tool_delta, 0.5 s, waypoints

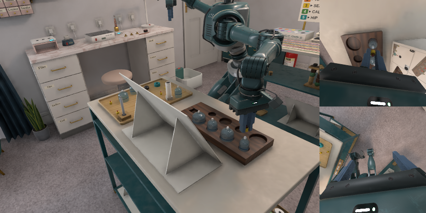R 61 221 1644, 0 100 0, 16 0 99, 110. L 248 438 576, 0 100 0, -97 0 -26, 14. Base. Camera 558, -4 50 87, 100 9 0

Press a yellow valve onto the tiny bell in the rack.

R500500500 L502500528500500500493 B500500500
